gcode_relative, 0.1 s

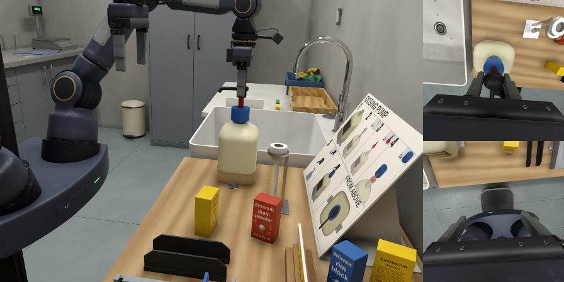R 307 32 353, 0 0 -100, 0 -100 0, 110. L 539 242 263, 0 0 -100, 0 -100 0, 38. Base. Camera 618 -718 454, -15 93 -34, 98 17 3

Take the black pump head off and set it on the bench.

T2 G91 G1 X0.0 Y0.0 Z0.0 A0.0 B0.0 C0.0 S26.7
